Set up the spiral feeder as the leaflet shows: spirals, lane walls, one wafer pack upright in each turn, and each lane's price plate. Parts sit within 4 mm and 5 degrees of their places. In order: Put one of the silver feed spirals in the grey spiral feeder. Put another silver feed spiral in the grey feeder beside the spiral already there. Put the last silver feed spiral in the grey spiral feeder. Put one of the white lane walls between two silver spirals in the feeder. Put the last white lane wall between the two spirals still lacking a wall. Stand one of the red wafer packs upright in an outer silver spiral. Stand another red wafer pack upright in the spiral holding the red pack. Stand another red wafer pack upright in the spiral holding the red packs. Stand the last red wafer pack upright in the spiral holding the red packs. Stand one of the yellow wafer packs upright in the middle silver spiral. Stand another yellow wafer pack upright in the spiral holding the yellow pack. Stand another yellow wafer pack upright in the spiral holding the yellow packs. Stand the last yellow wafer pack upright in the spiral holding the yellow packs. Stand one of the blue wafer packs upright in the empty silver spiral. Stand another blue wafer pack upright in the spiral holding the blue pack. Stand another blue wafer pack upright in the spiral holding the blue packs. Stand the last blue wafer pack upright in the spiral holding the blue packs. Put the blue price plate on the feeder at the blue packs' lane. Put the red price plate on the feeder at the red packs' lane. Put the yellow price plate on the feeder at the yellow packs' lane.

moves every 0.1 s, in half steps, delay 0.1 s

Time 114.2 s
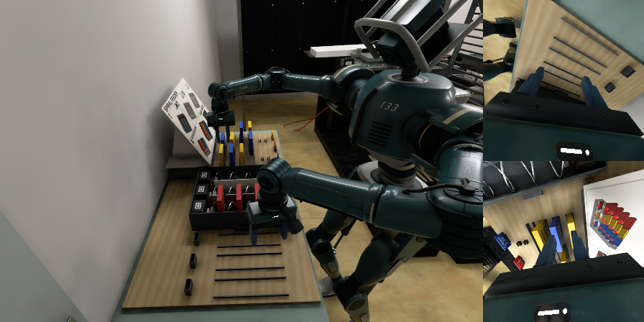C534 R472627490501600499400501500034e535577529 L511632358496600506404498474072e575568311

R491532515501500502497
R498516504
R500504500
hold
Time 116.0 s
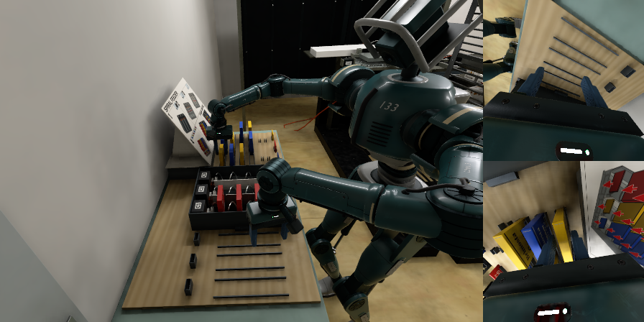C534 R470646493500600500400500500030e535584530 L511632358496600506404498474072e575568311

hold
hold
R500496500
R500478500
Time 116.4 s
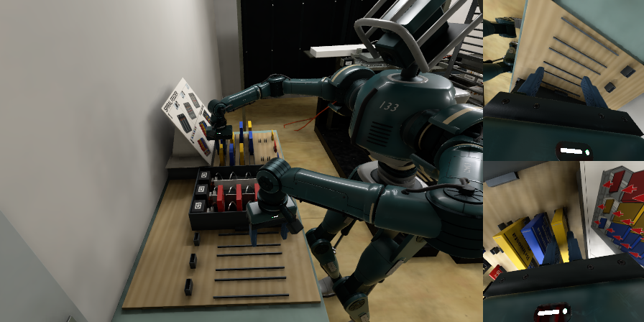C534 R470646493500600500400500500016e535584530 L511632358496600506404498474072e575568311

R501454497500500500496
R500432486
R501416471
R502416447
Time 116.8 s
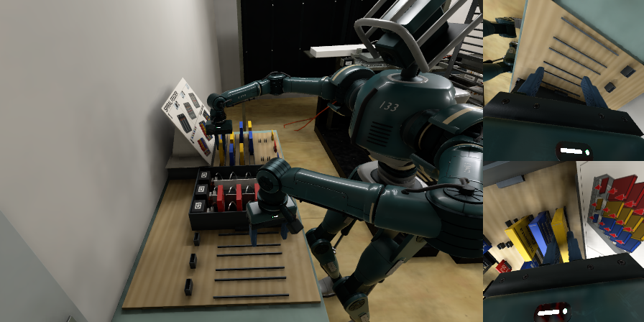C534 R471633490499600500400499500016e535579529 L511632358496600506404498474072e575568311

R504424427502500499500
R504446410503500498500e467470448
R504468398504500500500
R505482392506500501500
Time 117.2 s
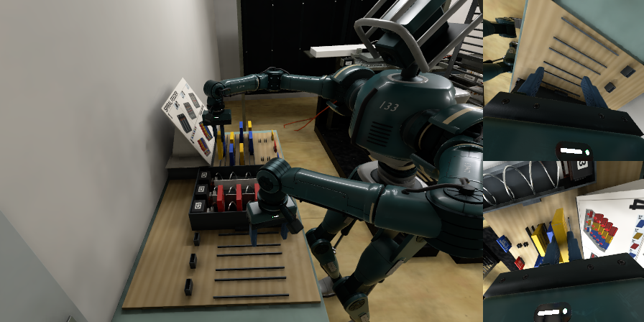C534 R472621475500600502400500500016e528574519 L511632358496600506404498474072e574568311

R507488391507500500500
R505490392507500500500
R505494392506500501500
R506500397
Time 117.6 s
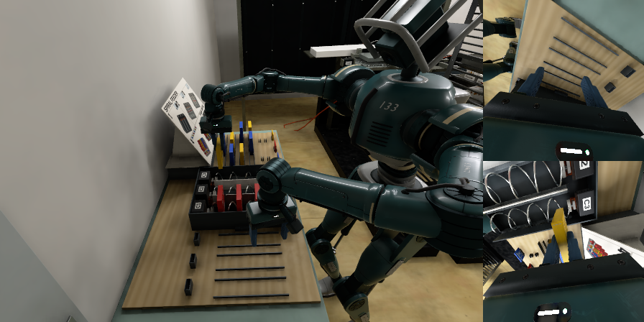C534 R473618449500600508400500500016e522572501 L511632358496600506404498474072e574568311

R506506404503500501500
R505514421
R504518439
R502516466
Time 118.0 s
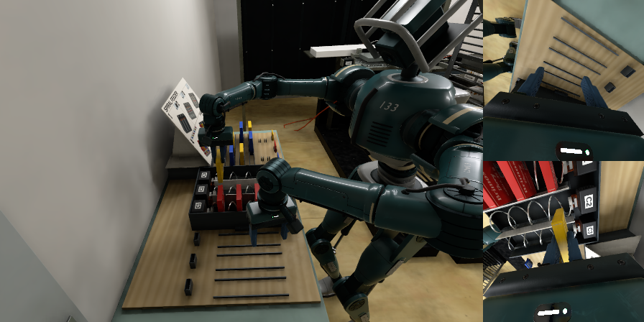C534 R474620433500600509400500500016e520573486 L511633358496600506404498474072e574568311

R501514487
hold
hold
R498500501
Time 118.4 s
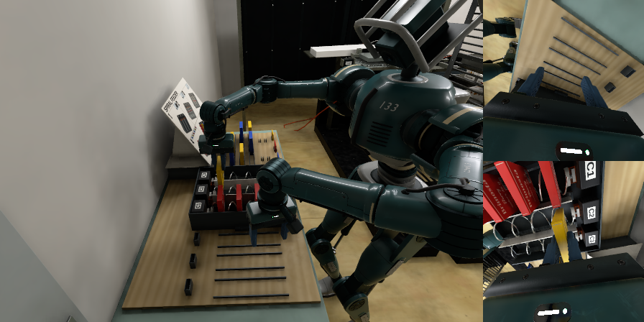C534 R475622430500600509400500500016e520574484 L511632358496600506404498474072e575568311

hold
hold
hold
R502512499
R504522500
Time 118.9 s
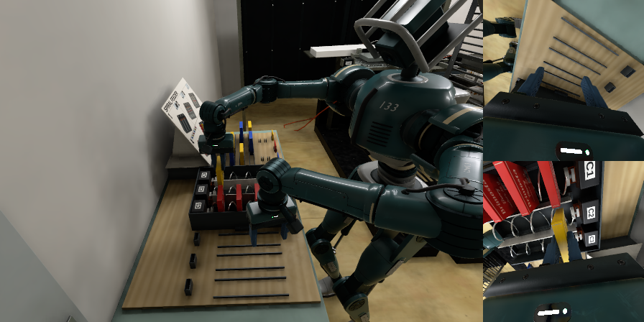C534 R475623429500600509400500500016e520574484 L511632358496600506404498474072e575568311

R503522501
R500514500
R500508493
R500504486
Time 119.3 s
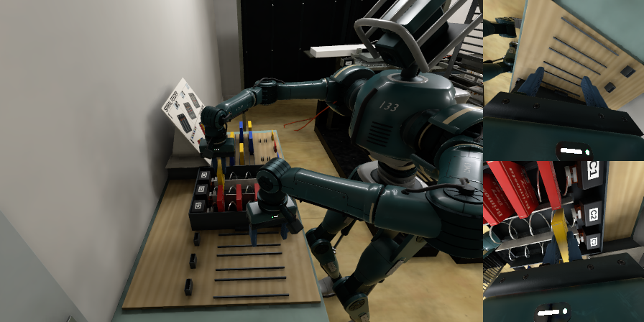C534 R475627429500600509400500500016e520576484 L511632358496600506404498474072e575568311

R499504491497500499500
R500510500494500499500
R500520504492500498500
R500530507490500499500
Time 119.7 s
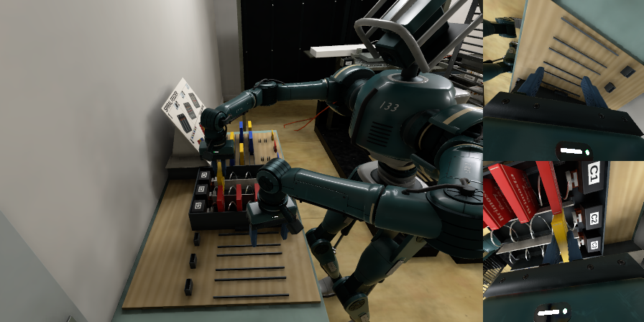C534 R475629428500600505400500500016e520577485 L511632358496600506404498474072e575568311

R500536507491500501500
R502538506494500502500
R500532504496500500500
R501524502
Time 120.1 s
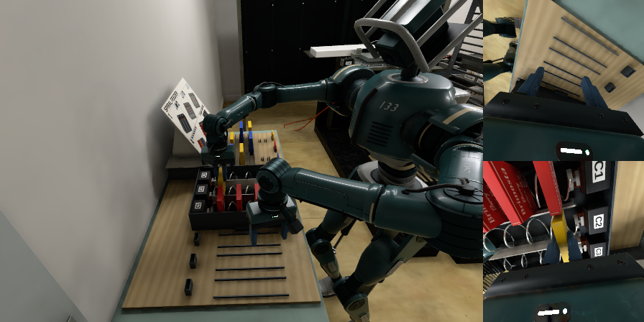C534 R475636429500600501400500500016e520582489 L511632358496600506404498474072e575568311

hold
R500504500
hold
hold
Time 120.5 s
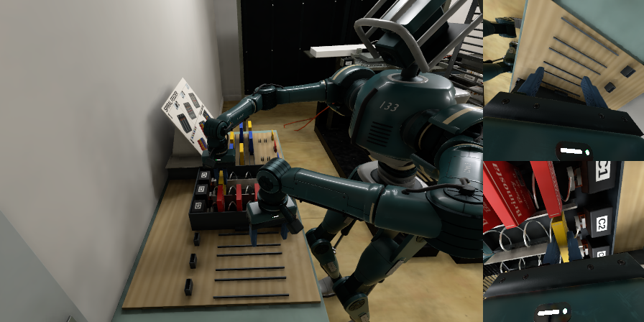C534 R475638430500600500400500500016e520582489 L511632358496600506404498474072e575568311

R500502500500500500514
R500502500500500500512
hold
hold
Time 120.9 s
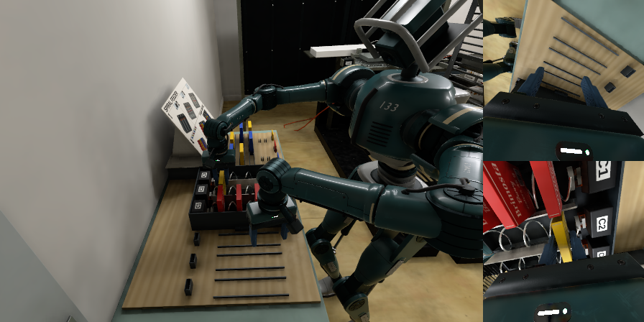C534 R475639430500600500400500500028e520583489 L511633358496600506404498474072e575568311

R500488500
R498466501
R502446511
R508434528
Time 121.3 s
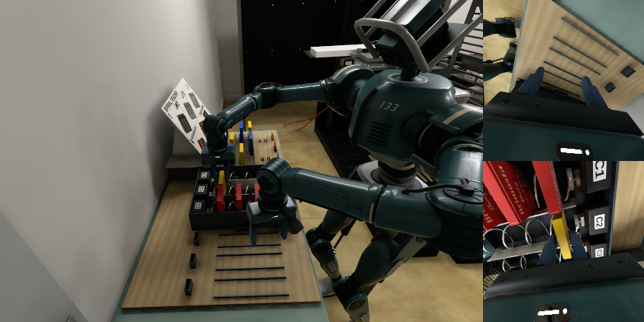C534 R475632430500600500400500500028e520580490 L511633358496600506404498474072e575568311

R515446554
R523472582
R531494601502498499504
R532500607
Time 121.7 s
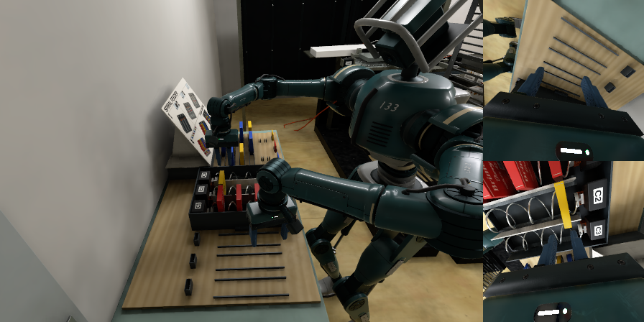C534 R480625446499600500400499500031e523577507 L511632358496600506404498474072e575568311

R532500607499500498500
R531500606
R531500606
R531500606
